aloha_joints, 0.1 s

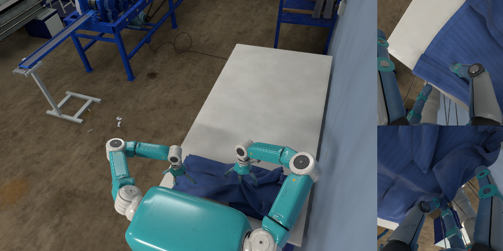R joints 107 42 -101 101 -61 69 71, 398 -104 194, -18 1 -98, -98 3 18, 0, tips 0 -5 126, 76 0 121, 0 7 128, -82 0 120. L joints 66 61 -77 120 -99 80 72, 361 230 86, -7 0 -100, 100 -2 -7, 45, tips 0 29 124, 96 0 109, 0 -29 124, -95 0 109. Torso joints 468. Base. Camera -335 -261 1425, 59 32 -74, 37 -92 -11
[1.159, 1.057, -1.339, 2.097, -1.724, 1.398, 1.258, 0.36, 0.000, 0.029, 0.124, 0.096, 0.000, 0.109, 0.000, -0.029, 0.124, -0.095, 0.000, 0.109, 1.860, 0.739, -1.769, 1.768, -1.071, 1.205, 1.236, 0.00, 0.000, -0.005, 0.126, 0.076, 0.000, 0.121, 0.000, 0.007, 0.128, -0.082, 0.000, 0.120, 0.468, 0.000, 0.000, 0.000]

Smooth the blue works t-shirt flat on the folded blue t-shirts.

[1.159, 1.056, -1.339, 2.096, -1.724, 1.398, 1.258, 0.36, 0.000, 0.029, 0.124, 0.095, 0.000, 0.109, 0.000, -0.029, 0.124, -0.096, 0.000, 0.109, 1.877, 0.748, -1.768, 1.773, -1.054, 1.214, 1.232, 0.00, 0.000, 0.012, 0.115, 0.076, 0.000, 0.121, 0.000, -0.018, 0.113, -0.084, 0.000, 0.117, 0.468, 0.000, 0.000, 0.000]
